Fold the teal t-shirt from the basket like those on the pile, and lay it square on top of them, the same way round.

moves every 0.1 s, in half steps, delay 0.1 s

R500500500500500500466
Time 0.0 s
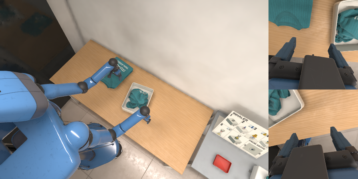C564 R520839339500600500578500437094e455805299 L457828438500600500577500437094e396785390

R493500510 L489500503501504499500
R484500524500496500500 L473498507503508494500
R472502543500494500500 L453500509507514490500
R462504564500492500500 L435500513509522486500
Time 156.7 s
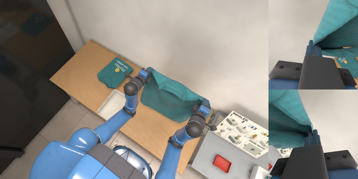C564 R602709332553538576522407531002e566767281 L527709385553538576478593469003e491767334

hold
hold
hold
hold
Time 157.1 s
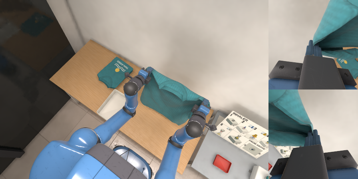C564 R601709332553538576522407531002e566767281 L527709385553538576478593469003e491767334

hold
hold
hold
hold
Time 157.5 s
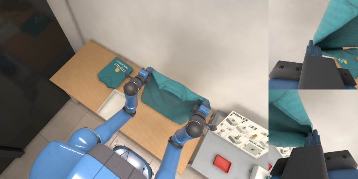C564 R601709332553538576522407531002e566767281 L527709385553538576478593469003e491767334

hold
hold
hold
hold
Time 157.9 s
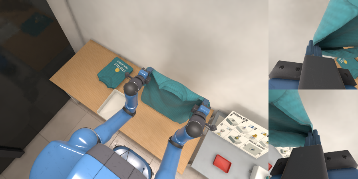C564 R602709332553538576522407531002e566767281 L527709385553538576478593469003e491767334

hold
hold
hold
hold
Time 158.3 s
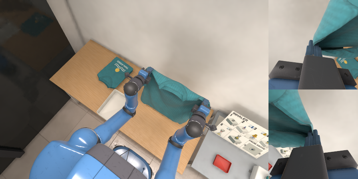C564 R601709332553538576522407531002e566767281 L527709385553538576478593469003e491767334

hold
hold
hold
hold
hold
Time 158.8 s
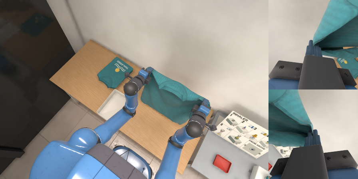C564 R602709332553538576522407531002e566767281 L527709385553538576478593469003e491767334

hold
hold
hold
hold
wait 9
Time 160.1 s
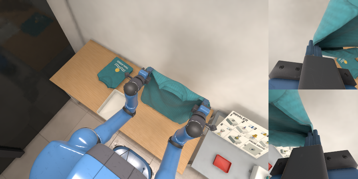C564 R602709332553538576522407531002e566767281 L527709385553538576478593469003e491767334

hold
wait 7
B495500500
B486499500
B475499500
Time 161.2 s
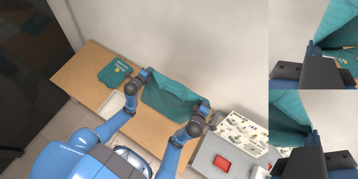C564 R601709332553538576522407531002e566767280 L527709385553538576478593469003e490767334

B465498500
B455498499
B447498499
B442498500
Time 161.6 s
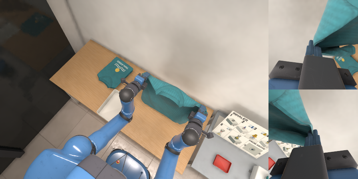C564 R594710321553538575522408531002e558767268 L520710373553538575478592469003e483767321

B438497500
B435497500
B434497500
B435497500
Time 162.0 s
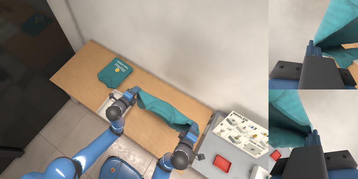C564 R579709296554538576522407531002e544767245 L504709349554538576478593469003e468767299

B439497499
B443498499
B449498500
B457498500
